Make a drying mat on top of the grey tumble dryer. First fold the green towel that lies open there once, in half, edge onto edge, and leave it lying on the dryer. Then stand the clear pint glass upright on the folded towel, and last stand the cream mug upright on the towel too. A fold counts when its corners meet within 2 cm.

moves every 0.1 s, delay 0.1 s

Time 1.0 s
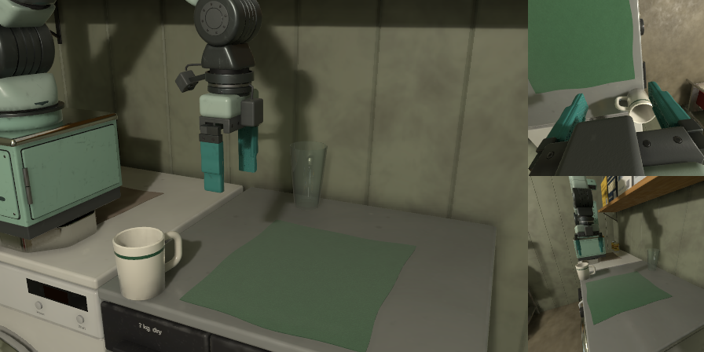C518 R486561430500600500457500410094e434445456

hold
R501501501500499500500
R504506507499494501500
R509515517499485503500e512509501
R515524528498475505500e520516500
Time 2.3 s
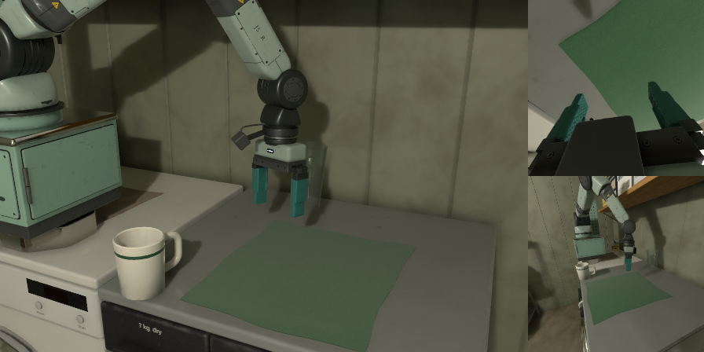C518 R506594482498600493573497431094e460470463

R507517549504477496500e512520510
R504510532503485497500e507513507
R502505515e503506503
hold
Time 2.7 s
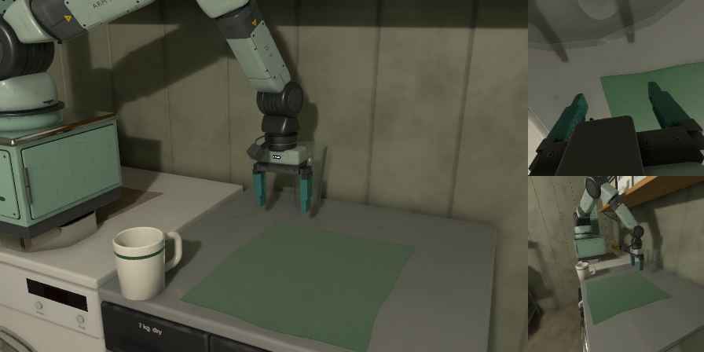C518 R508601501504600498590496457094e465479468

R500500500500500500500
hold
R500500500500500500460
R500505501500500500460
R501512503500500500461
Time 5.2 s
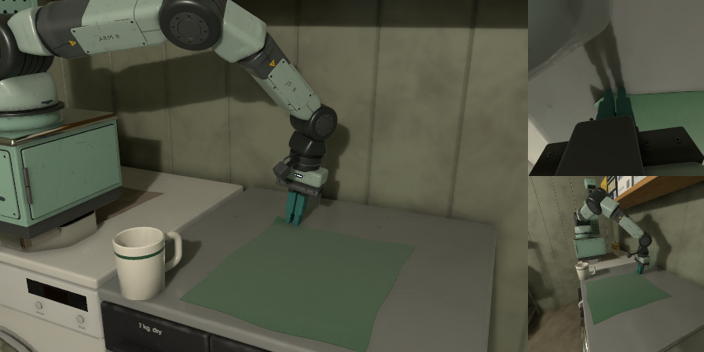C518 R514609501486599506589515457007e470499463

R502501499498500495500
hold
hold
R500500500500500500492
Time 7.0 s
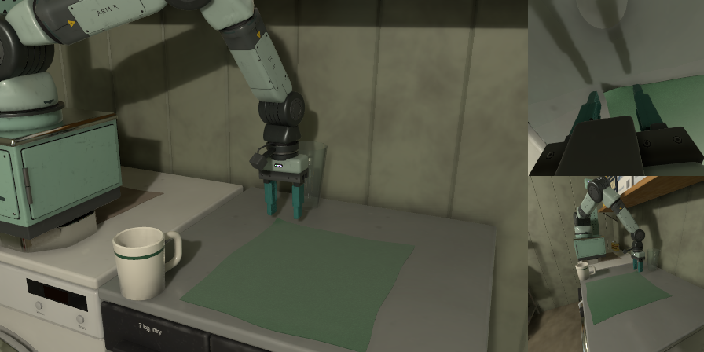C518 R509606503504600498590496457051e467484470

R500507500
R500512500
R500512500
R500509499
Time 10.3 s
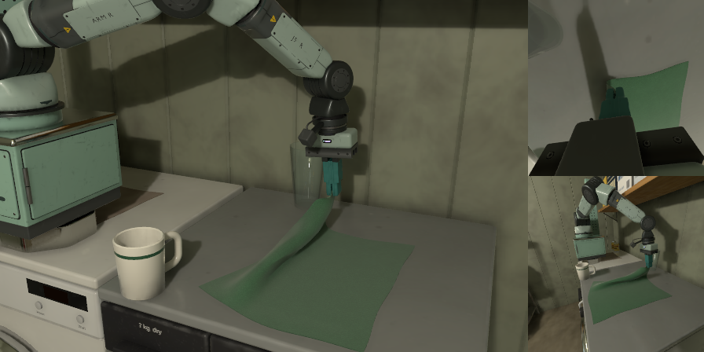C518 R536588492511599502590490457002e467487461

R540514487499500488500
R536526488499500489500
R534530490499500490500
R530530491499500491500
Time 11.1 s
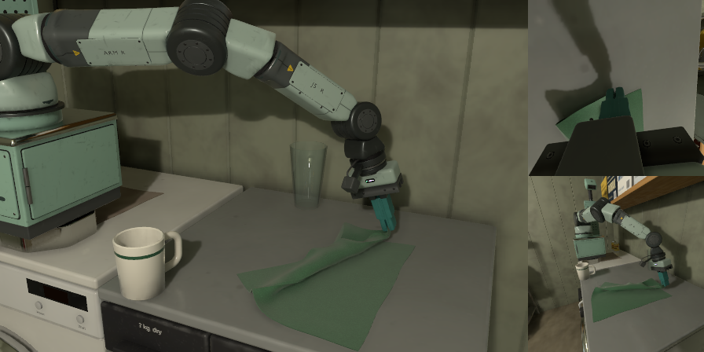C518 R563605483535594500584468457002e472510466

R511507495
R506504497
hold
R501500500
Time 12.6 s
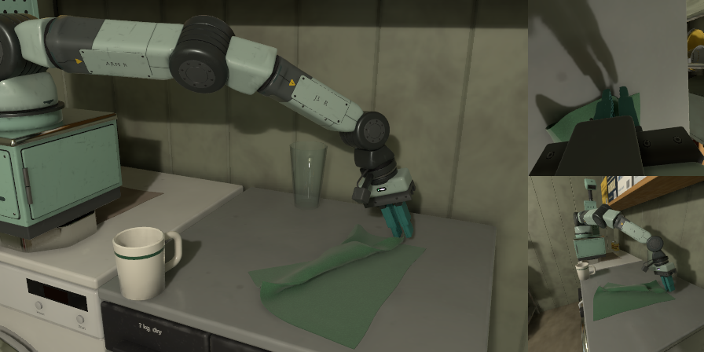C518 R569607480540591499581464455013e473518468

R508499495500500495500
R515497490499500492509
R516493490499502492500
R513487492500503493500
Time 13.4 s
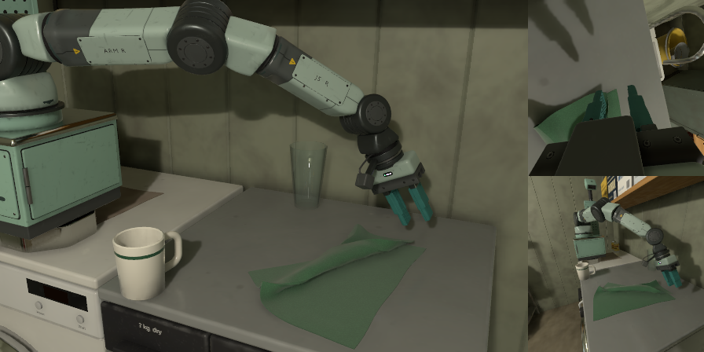C518 R572595476548588495573457447043e472510467

R454495485503511508500
R450499483503511508500
R449501482503511508500
R449501483503511508500
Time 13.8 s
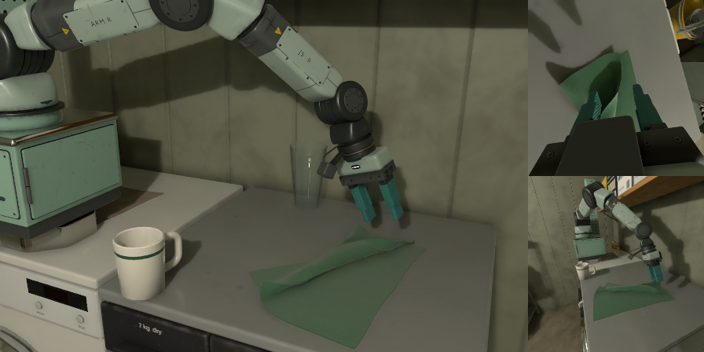C518 R553593469538592492567467434051e468492460

R448500483503511508500
R449500483503510508500
R449500483503510508500
R449500484503511508500
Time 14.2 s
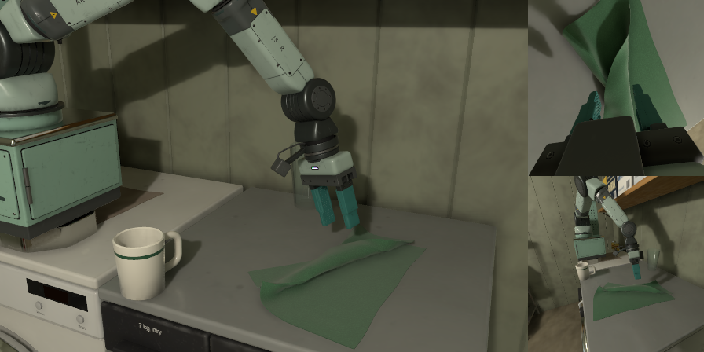C518 R531593461526596491559477423051e462479455

R449501483504512508500
R450501483504512508500
R453503485503511508500
R456505486503510508500
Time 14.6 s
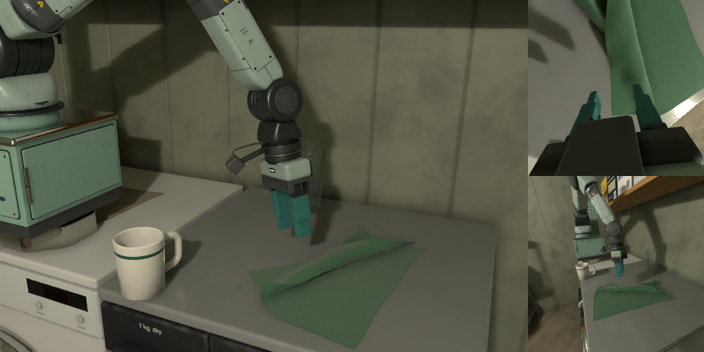C518 R509593454514599492546487412051e455470450

R456508484503509507500e487495483
R458509485502508506500e489497484
R467509488502506505500
R478507492502504503500
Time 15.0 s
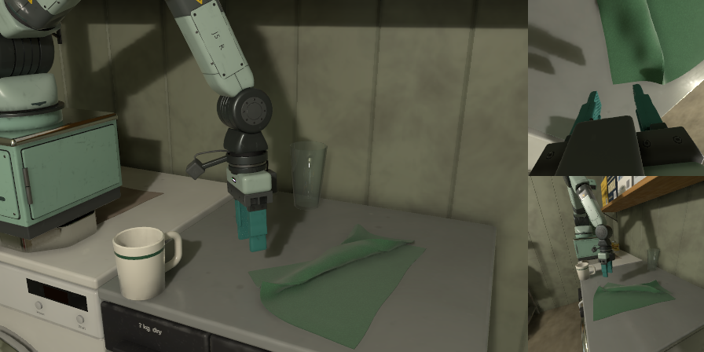C518 R491597447504600495536494407051e450467444

R489504496501502502500
hold
hold
R500500500
R501502500
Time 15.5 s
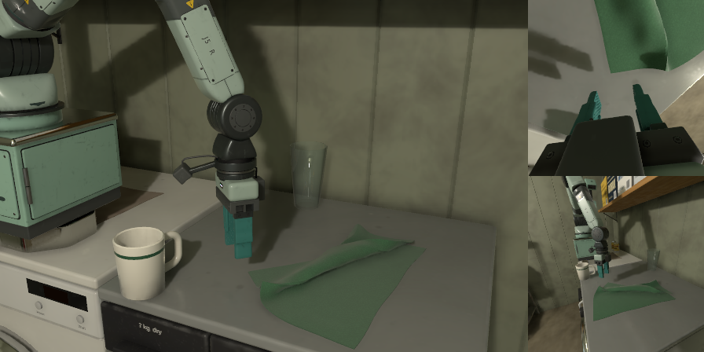C518 R487598446501600496533496406051e448468441

R508508498
R515515497500501500500
R518522496
R517524496500501500500
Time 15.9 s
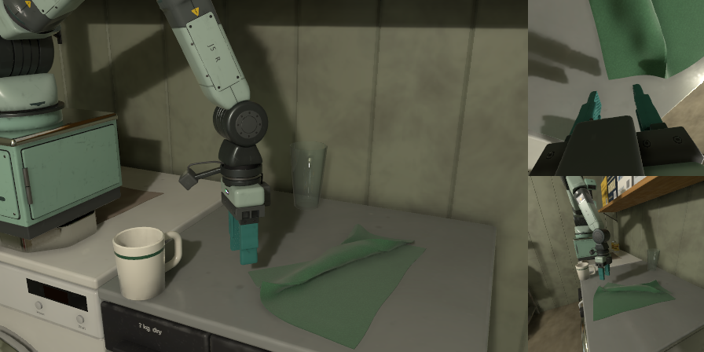C518 R490602445501600496533496406051e451472441

R511520498
R504514499
R501507498
R501503497500500499493
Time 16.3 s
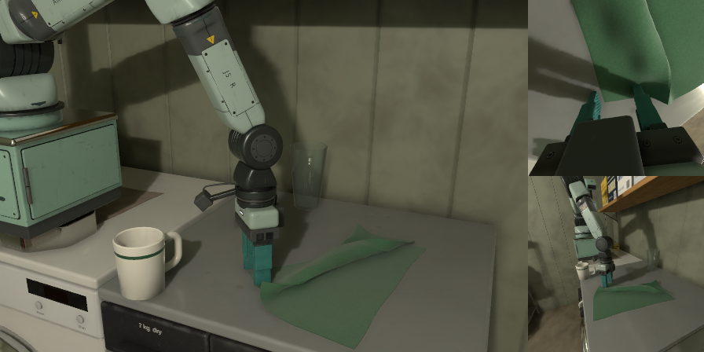C518 R495610444501600496532496405051e455480440

R501503495
R502503493499501500484
R502503491
R501502494499500500490
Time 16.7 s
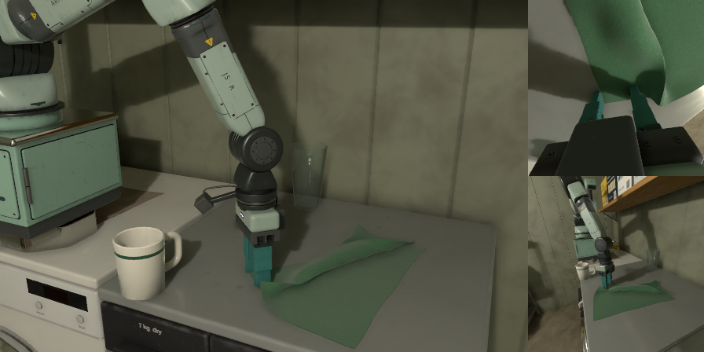C518 R496610443501600497532497405038e454481438

R501502493
R501502495501500500490
R501502494
R501502495502500501491
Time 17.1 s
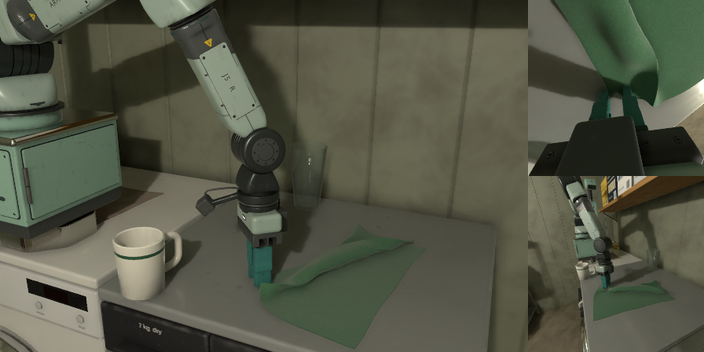C518 R497610440501600497531497405018e454482437

R501501495502500501500
R501501496502500501500
R500501497
hold
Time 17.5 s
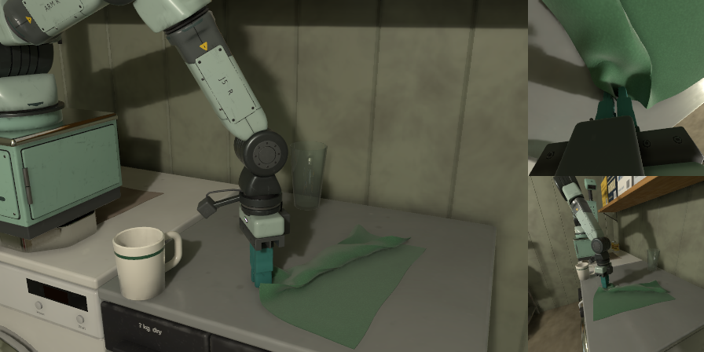C518 R497610438500600499532499405009e452483433

hold
R499501499500500500495
R499501499500500500495
hold
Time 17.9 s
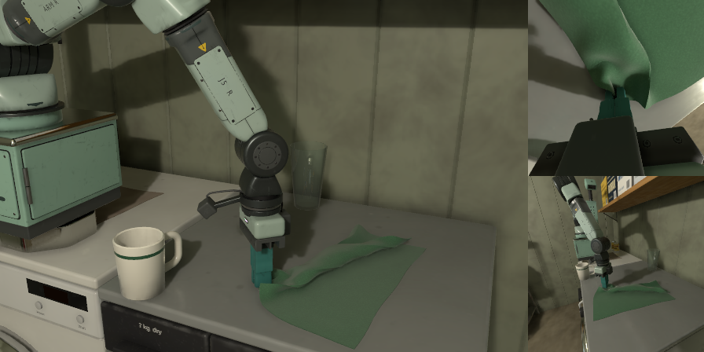C518 R497610438500600500532500405002e452484433

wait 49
R503493497500499500500
R507484493500497500500
R513475487499492499500
R517471483498488499500
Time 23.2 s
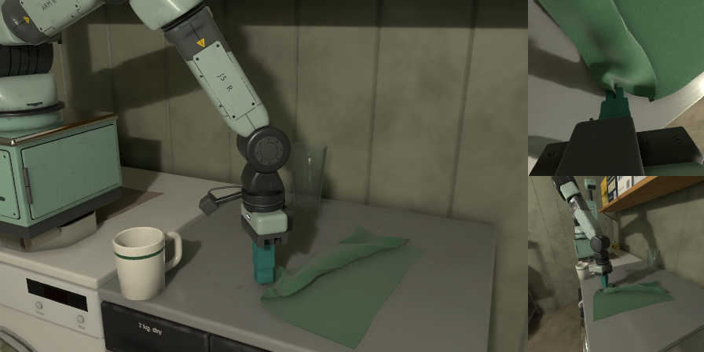C518 R499607436501600500533499406002e450482432

R520467480498485499500
R521470479498484499500
R522478475498483498500
R521489473498483498500
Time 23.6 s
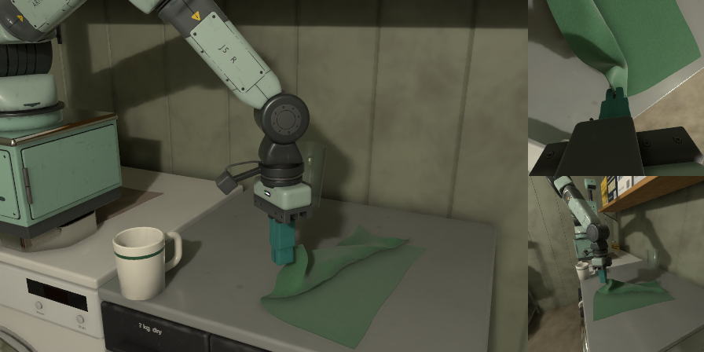C518 R507593428503600497552496415002e446479429

R520504470497483498500
R519516468497483498500
R516525468498484498500
R514527470498486498500
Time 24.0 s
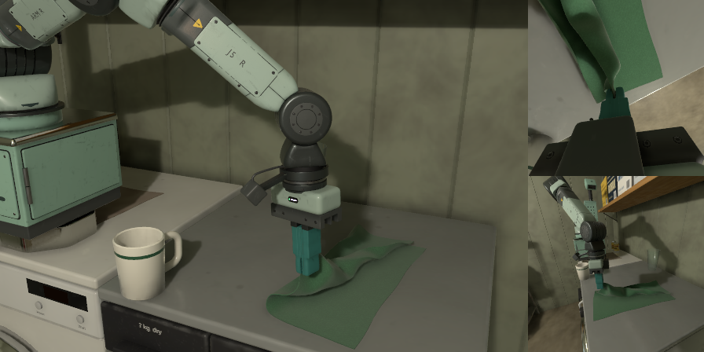C518 R516594416506600495572492431002e446488424

R512526474498488498500
R510522479498489498500
R508515484
R507510488499498499500
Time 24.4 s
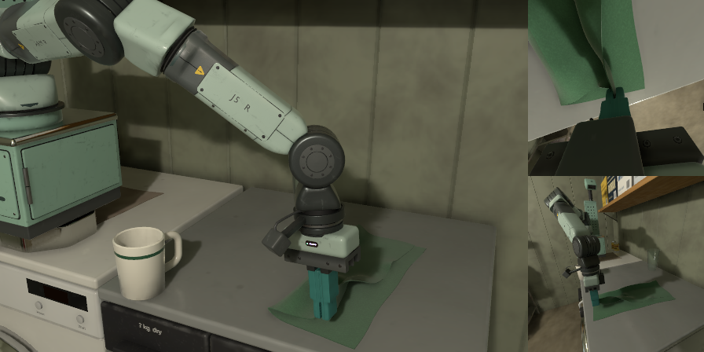C518 R521604405509599494584489446002e448503421

R508508490
R507506491
R504503494
hold
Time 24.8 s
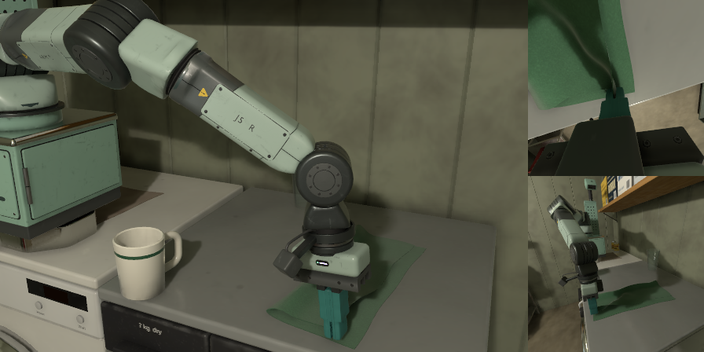C518 R524608400510599494585488448002e450510422

hold
hold
hold
R498500496
R497500493500500500511
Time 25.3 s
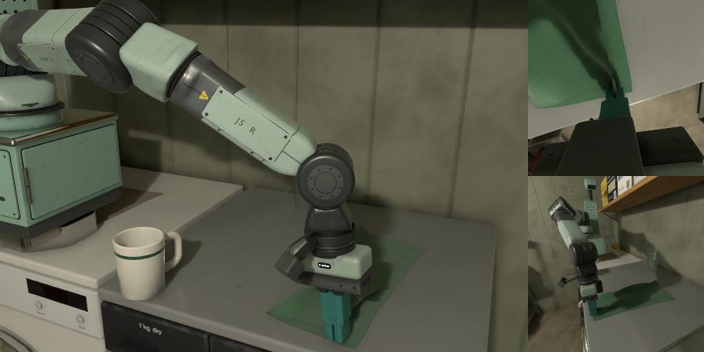C518 R525608399510599494584488448002e450510422

R498501495
hold
R500500500
R501499499
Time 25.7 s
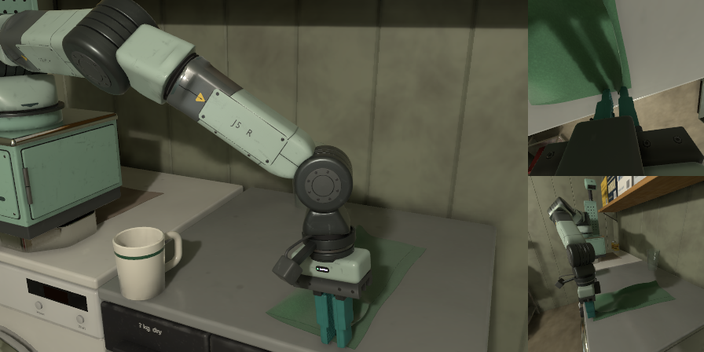C518 R524608397510599494584488448013e449511421

R508499495
R514498492
R512491495
R508482499500500501500
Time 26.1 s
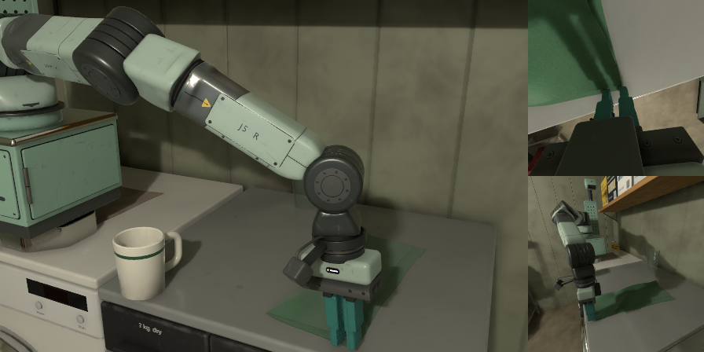C518 R528607395510599494584488448013e451515423

R503472507e498482499
R499468516501500501487
R499475529501500501500
R500488543501500502500
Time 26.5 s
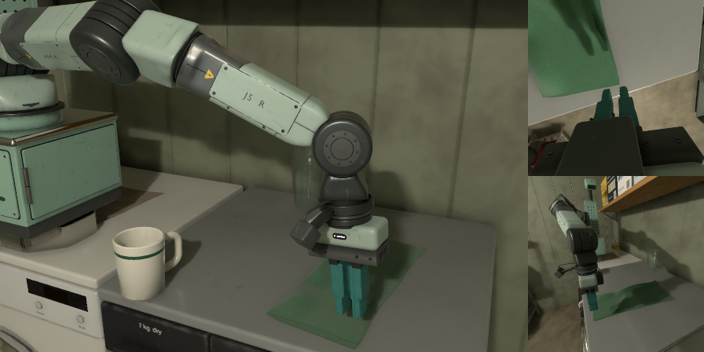C518 R529596400509599494585489448013e451508423

R501497551501500502500
R501499552502500502500
R501499551
R501499551501500502500
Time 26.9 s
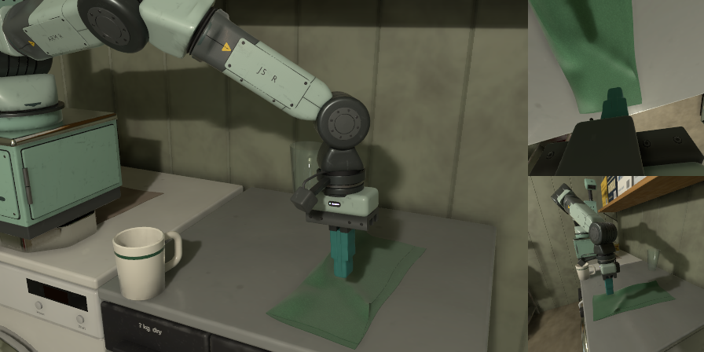C518 R529594421507600496585492447000e453498428

R501499552501500502500
R501500551501500502500e510493517
R501499553
R501500552502500502500
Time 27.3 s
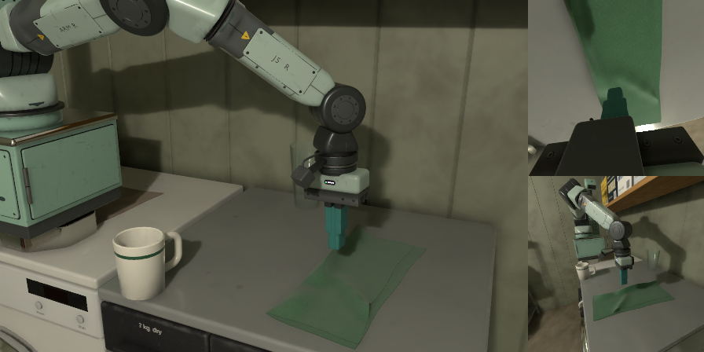C518 R529594444504600497585495447000e457493436

R504501551
R507502549501500502500
R513504547501500502500
R517506541
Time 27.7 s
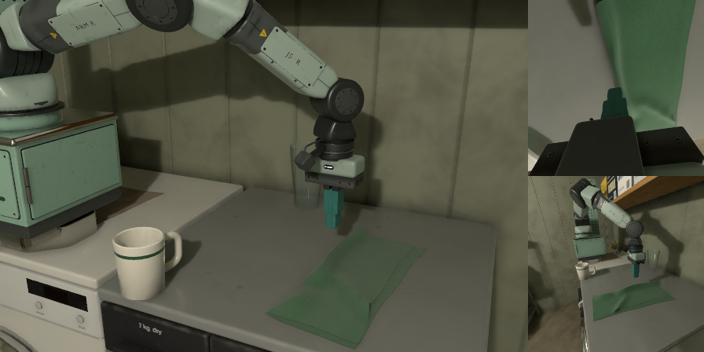C518 R531594465501600499585498447000e463492446

R515506532501500501500
R511504521
R506503510
hold
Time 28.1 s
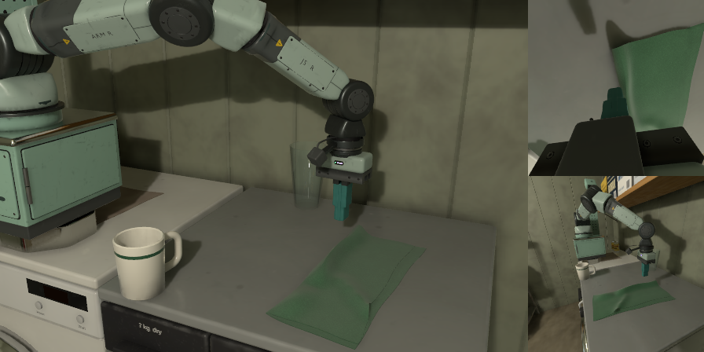C518 R536596477500600500585500447000e468497456

hold
hold
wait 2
R501500499
hold
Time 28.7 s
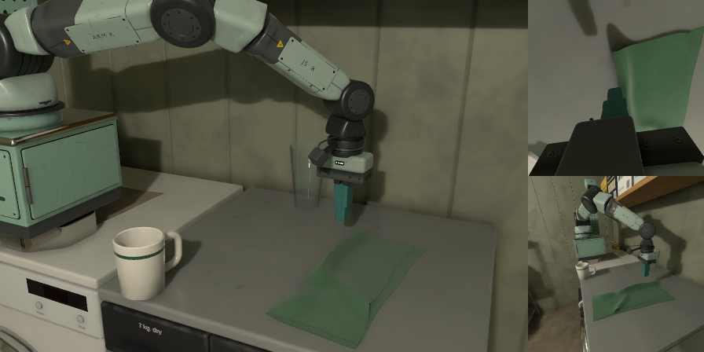C518 R537597478500600500585500447000e468498457

hold
hold
R504506503
R508513505
R509517506
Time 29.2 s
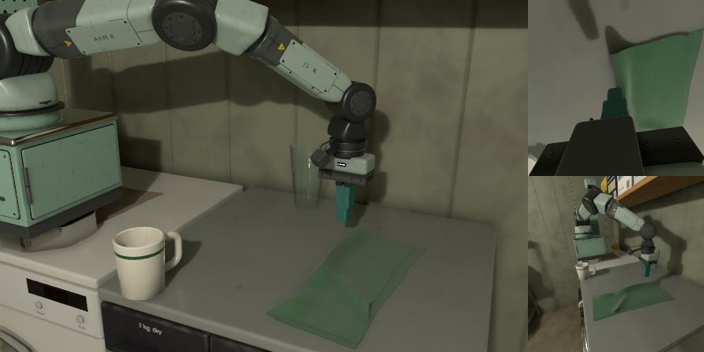C518 R538598478500600500585500447000e469499458

R508515505
R507512502
R506509499
R506508498
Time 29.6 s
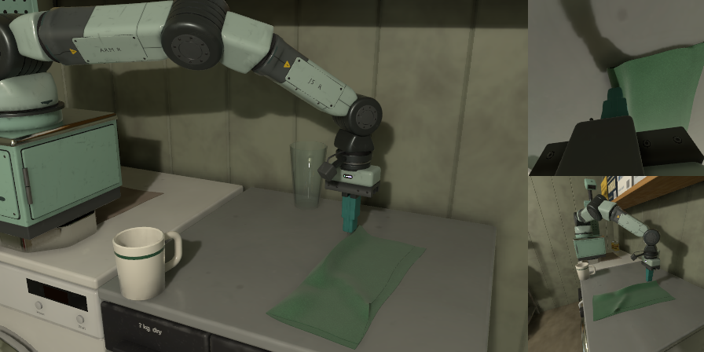C518 R541604480500600500585500447000e471507462

R506507497
R505507497
R504506497
R504506498
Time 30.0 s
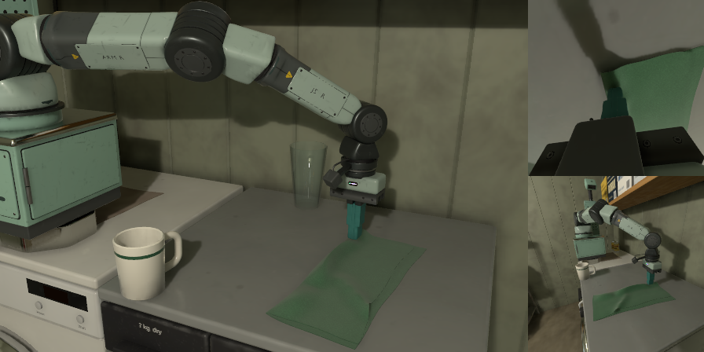C518 R544607478500600500585500447000e472512464

R503506498
R502504499
R501500499
R501492500
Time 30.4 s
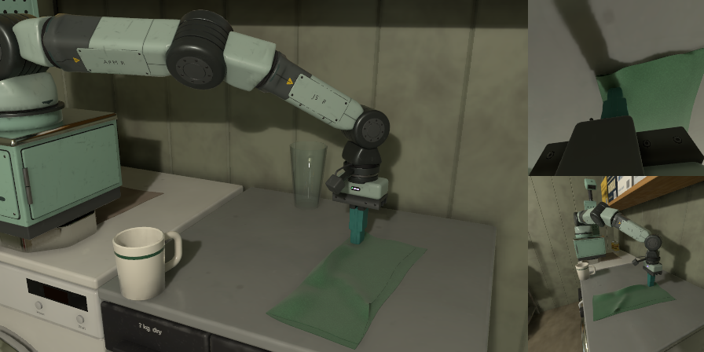C518 R545609478500600500585500447000e472516465

R500485500
R500482500
R500484500
R500490500
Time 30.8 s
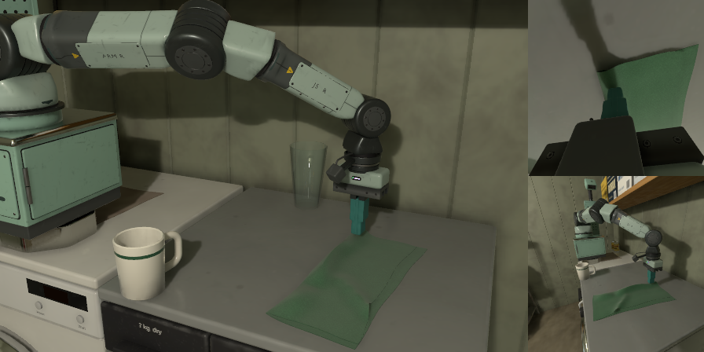C518 R545603478500600500585500447000e472511464

hold
hold
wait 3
R500500501
hold
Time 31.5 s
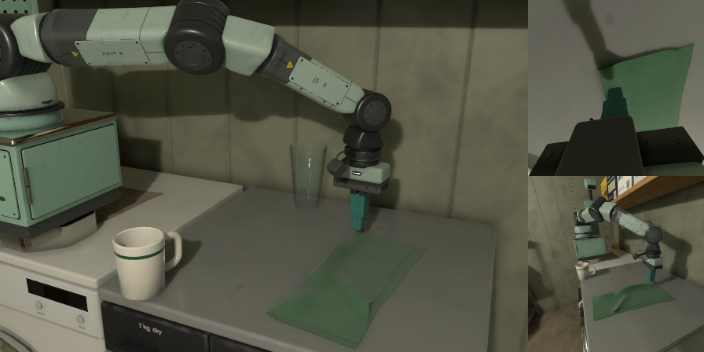C518 R545602478500600500585500447000e472510464

hold
hold
R500500500500511500540e500502498
R500500500500524500540
R500500500500538500540
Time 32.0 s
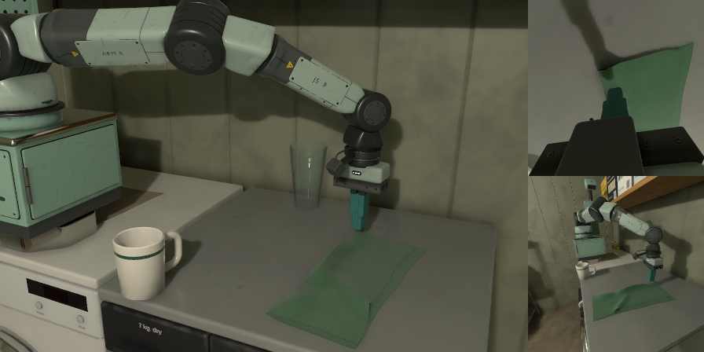C518 R545602478500600500582500443000e472510463

R500500500500547500540
R500500500500552500540
R500500500500552500540
R501499500500552500540
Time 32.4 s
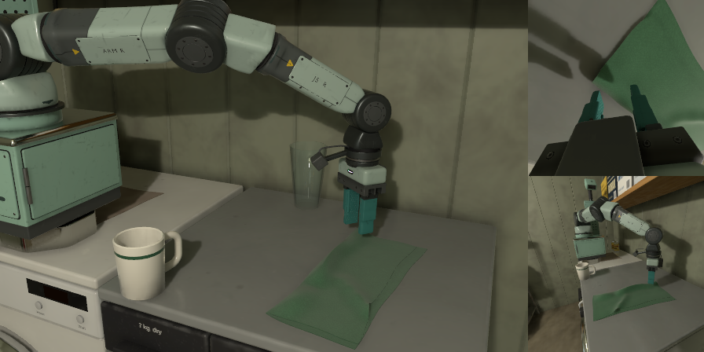C518 R545602478500600500530500405050e472509466

R500500500500550500529
R500500500500541499500
R499500500500530500500
R495501494500517500500e498495493
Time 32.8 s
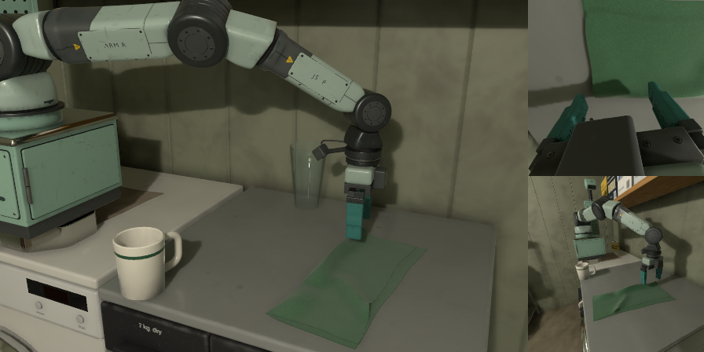C518 R545602478500600500461500408094e472507468

R491503488
R492504488
R496505491
R501507494
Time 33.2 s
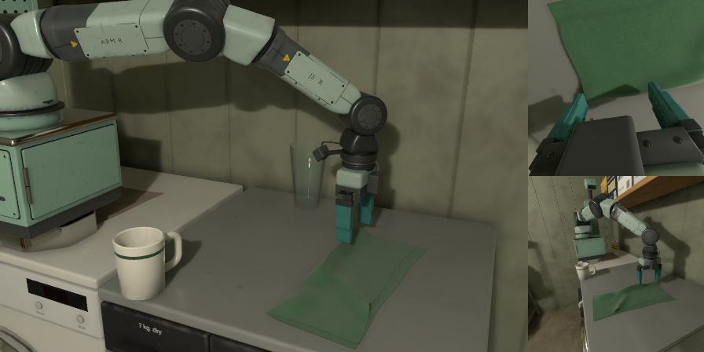C518 R542603474500600500447500415094e471505465

R504508495
R504508497
R504507497
R505507498
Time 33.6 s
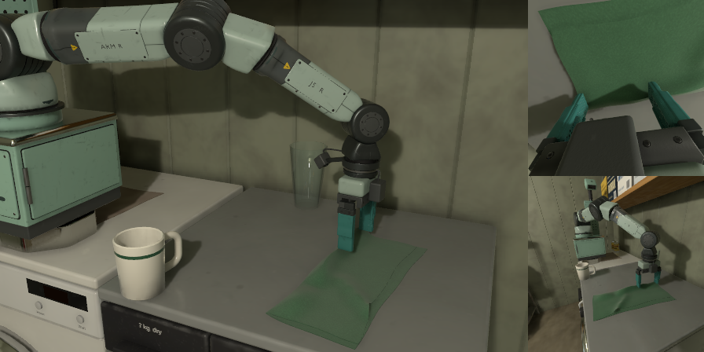C518 R543606472500600500447500415094e472509465

R505506498
R503506499
R502505499
R501504499
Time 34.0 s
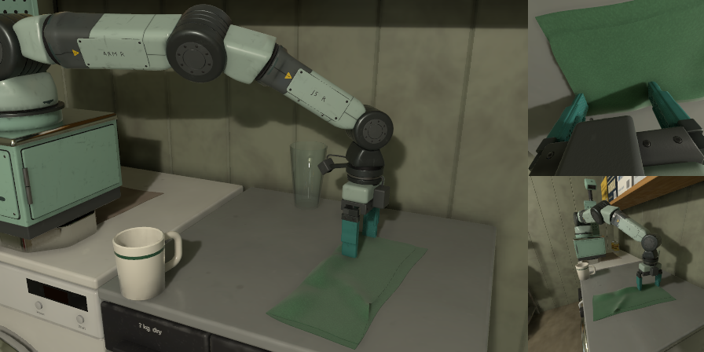C518 R545608471500600500447500415094e472513466

hold
hold
R500491500
R500482500
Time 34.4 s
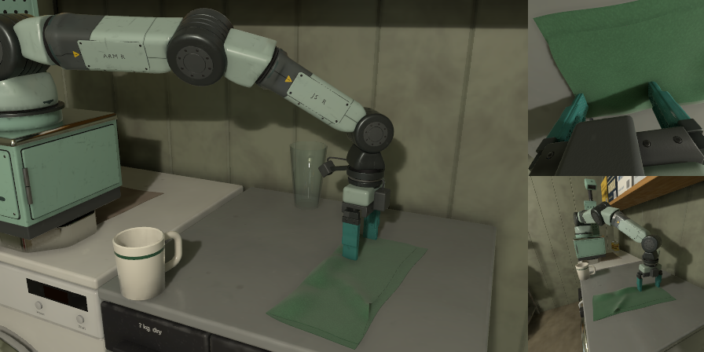C518 R545609471500600500447500415094e472514466

R500479500
R500483500500502500468
R500490500500512500500
R500496500500524500500
